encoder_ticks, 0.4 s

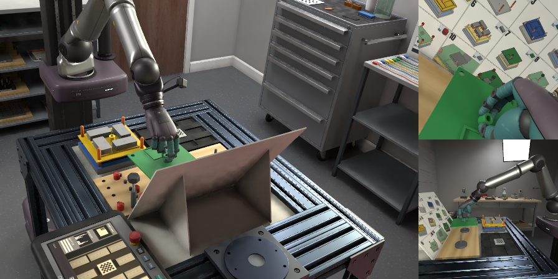R joints -16 41 -21 76 22 29 -12, 714 44 945, 0 0 -100, 100 0 0, 9, tips 14 37 124, 24 59 125, 6 62 125, -10 43 56, -22 42 51. Torso joints 615. Base. Camera 1597 -443 1643, -69 49 -53, 53 84 9
1869,2511,1814,2912,2302,2380,1916,9,14,37,124,24,59,125,6,62,125,-10,43,56,-22,42,51,615,0,0,2048

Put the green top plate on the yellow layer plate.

1862,2446,1805,2976,2290,2380,1911,0,16,52,118,23,52,123,5,55,122,-11,43,55,-21,42,51,615,0,0,2048
